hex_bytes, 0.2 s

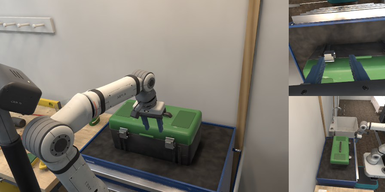R -11 595 841, 12 98 14, -91 5 42, 48. Camera 835, -4 47 88, 100 8 0

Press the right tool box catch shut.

7E88866A77CE8837FD3DA
